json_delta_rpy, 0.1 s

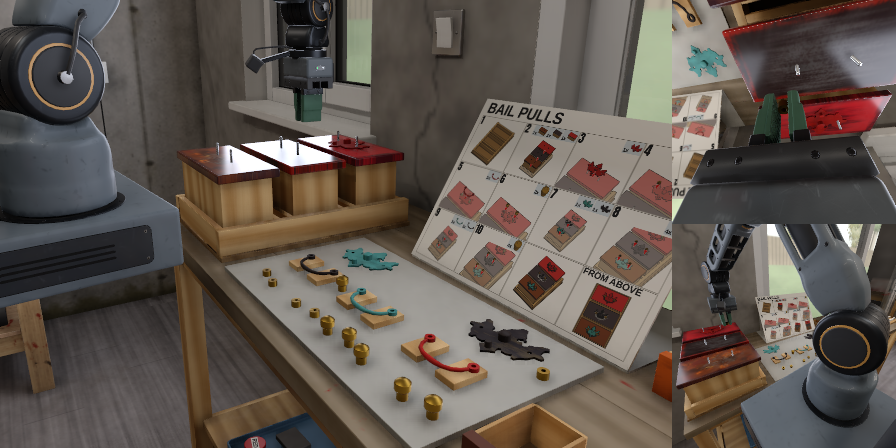R 523 107 228, -1 0 -100, 10 100 -1, 13. Base. Camera -81 -795 376, 56 76 -32, 80 -60 0

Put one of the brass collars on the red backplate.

{"arm": {"position": {"x": 22.8, "y": 15.1, "z": 0.1}, "grip": 0.00}}
